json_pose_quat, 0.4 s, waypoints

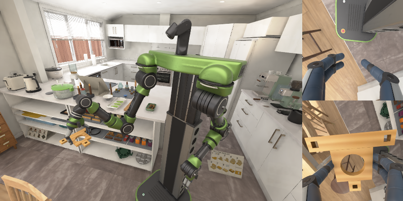R 534 -302 1116, -1 -1 -100, -98 -19 1, 83, tips 0 -50 145, 12 50 146, -12 50 146. L 37 220 761, 0 0 -100, -100 0 0, 40, tips 0 29 145, 12 -28 146, -12 -28 146. Base. Camera 636 414 1675, -63 -65 -44, -73 68 4
{"right": {"position": [0.534, -0.302, 1.116], "rotation": [0.006, 0.772, -0.636, -0.002], "gripper": 0.083, "thumb": [0.000, -0.050, 0.145], "index": [0.012, 0.050, 0.146], "middle": [-0.012, 0.050, 0.146]}, "left": {"position": [0.037, 0.220, 0.761], "rotation": [0.001, 0.708, -0.706, -0.001], "gripper": 0.040, "thumb": [0.000, 0.029, 0.145], "index": [0.012, -0.028, 0.146], "middle": [-0.012, -0.028, 0.146]}, "base": [0.000, 0.000, 0.000]}

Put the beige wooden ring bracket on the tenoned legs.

{"right": {"position": [0.534, -0.303, 1.116], "gripper": 0.068, "thumb": [0.000, -0.015, 0.139], "index": [0.012, 0.020, 0.142], "middle": [-0.012, 0.020, 0.142]}, "left": {"rotation": [0.000, 0.708, -0.706, -0.002], "index": [0.012, -0.027, 0.147], "middle": [-0.012, -0.027, 0.147]}, "base": [0.111, -0.067, -0.218]}
